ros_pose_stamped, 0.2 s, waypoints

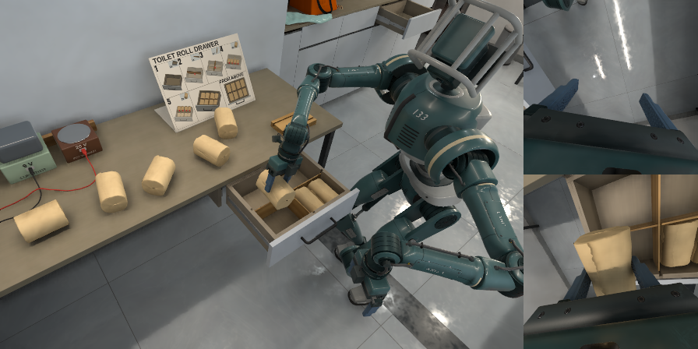R 533 74 876, 19 11 -98, -85 -48 -22, 68. L 370 459 874, 0 0 -100, 0 100 0, 110. Base. Camera 742 817 1727, -14 -68 -72, -99 13 7
right_pose: {position: {x: 0.5326, y: 0.0739, z: 0.8757}, orientation: {x: -0.859, y: 0.499, z: -0.056, w: 0.096}}
right_gripper: {position: 0.0678}
left_pose: {position: {x: 0.3697, y: 0.4593, z: 0.8742}, orientation: {x: 0.000, y: -1.000, z: 0.000, w: 0.000}}
left_gripper: {position: 0.1100}
base: {forward: 0.0000, left: 0.0000, turn_left: 0.000}

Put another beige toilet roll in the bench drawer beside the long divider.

right_pose: {position: {x: 0.5249, y: 0.1075, z: 0.8411}, orientation: {x: -0.859, y: 0.497, z: -0.061, w: 0.105}}
right_gripper: {position: 0.0666}
left_pose: {position: {x: 0.3696, y: 0.4593, z: 0.8744}, orientation: {x: 0.000, y: -1.000, z: 0.000, w: 0.000}}
base: {forward: -0.0001, left: 0.0002, turn_left: 0.000}
